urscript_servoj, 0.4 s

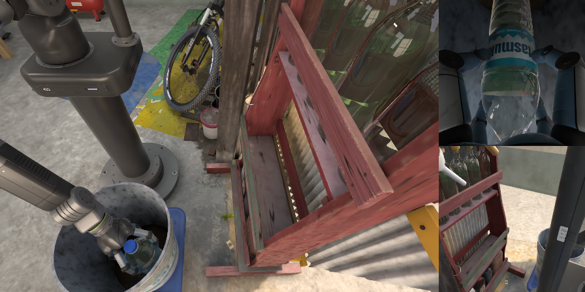R joints 15 88 31 87 -41 -7 -79, 528 225 61, 31 51 -80, -31 85 42, 82, tips 0 -50 146, 48 0 146, 0 48 146, -52 0 146. Camera 655 445 784, -59 4 -80, 4 100 2
servoj([0.2583, 1.5379, 0.5333, 1.5237, -0.7092, -0.1275, -1.3859])
rq_move(115)
set_thumb([0.000, -0.050, 0.146])
set_index([0.048, 0.000, 0.146])
set_middle([0.000, 0.048, 0.146])
set_ring([-0.052, 0.000, 0.146])

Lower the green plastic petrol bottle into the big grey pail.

servoj([0.2627, 1.5534, 0.5375, 1.5141, -0.7178, -0.1294, -1.3892])
rq_move(117)
set_thumb([0.000, -0.052, 0.146])
set_index([0.049, 0.001, 0.146])
set_middle([0.000, 0.049, 0.147])
set_ring([-0.053, 0.000, 0.147])
